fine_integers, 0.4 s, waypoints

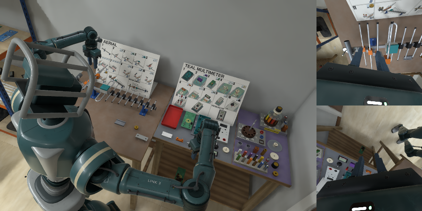R 460 -381 182, 0 0 -100, -92 39 0, 32. L 485 453 211, -4 0 -100, 9 -100 0, 38. Base. Camera -141 -558 1056, 57 42 -71, 68 -73 11
46049,-38108,18187,17403,-26148,-15,3170,48527,45324,21124,31364,1410,-630,3781,0,0,0

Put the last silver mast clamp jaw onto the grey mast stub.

46066,-38113,18221,17408,-26153,-24,3169,49182,30693,20803,31049,-5074,-512,3781,1,4,-1
